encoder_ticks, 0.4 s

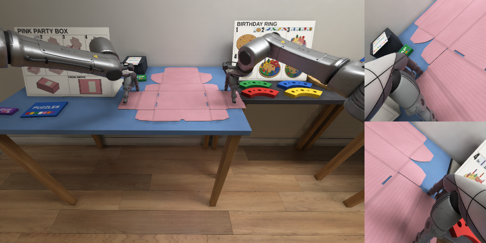R joints 80 53 -66 69 -107 69 -146, 771 -222 818, -10 0 -99, 99 0 -10, 74, tips 9 -10 133, 16 114 134, 7 47 80, -11 43 72. L joints 104 57 -112 93 85 -41 53, 768 232 819, -10 1 -99, -98 16 10, 74, tips 9 10 133, 16 -113 134, 7 -47 81, -11 -43 72. Torso joints 500. Base. Head 0 41. Camera 140 0 1206, 75 0 -66, 0 -100 0
2961,2655,1299,2836,835,2829,391,74,9,-10,133,16,114,134,7,47,80,-11,43,72,3233,2701,773,3106,3017,1580,2653,74,9,10,133,16,-113,134,7,-47,81,-11,-43,72,500,0,0,2048,2047,2518

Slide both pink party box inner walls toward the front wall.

2953,2693,1298,2917,832,2840,437,73,9,-9,134,17,111,135,7,47,80,-11,44,72,3241,2736,766,3179,2969,1575,2708,73,9,10,133,17,-112,135,7,-47,81,-11,-43,72,500,0,0,2048,2048,2518
